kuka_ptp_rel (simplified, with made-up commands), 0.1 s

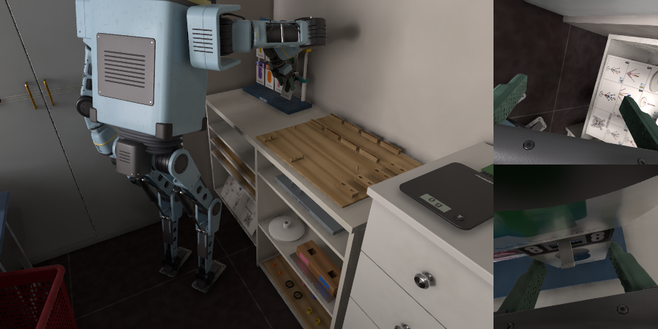R joints 104 46 -108 101 57 -70 95, 551 -288 894, 38 -20 -91, -49 -87 -1, 74. L joints 1 26 -49 46 -136 -22 -115, 132 298 441, 55 -22 -80, 66 -48 58, 110. Torso joints 474. Base. Camera -882 -819 1435, 74 39 -55, 45 -89 -3

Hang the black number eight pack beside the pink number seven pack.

R: GRIP(64.2)
